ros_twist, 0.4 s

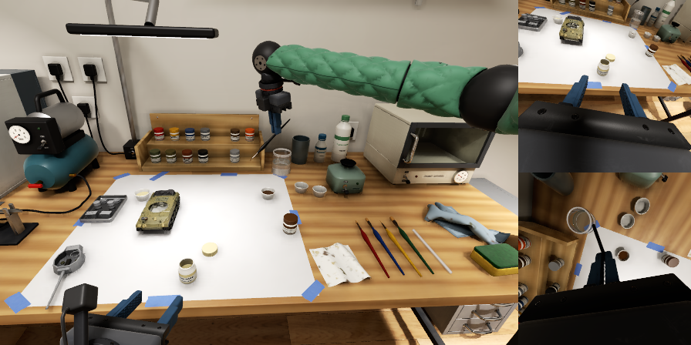R 885 -679 962, -5 -19 -98, -97 22 0, 4. L 701 -147 846, 52 -76 -39, -83 -56 0, 58. Camera 408 -43 1226, 57 -67 -47, -75 -66 3

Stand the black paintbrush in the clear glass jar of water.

right_twist: {linear: {x: 0.026, y: -0.149, z: 0.056}, angular: {x: -0.61, y: 0.16, z: -0.01}}
right_gripper: {position: 0.000}
left_twist: {linear: {x: 0.000, y: 0.000, z: 0.000}, angular: {x: 0.00, y: 0.00, z: 0.00}}
left_gripper: {position: 0.058}
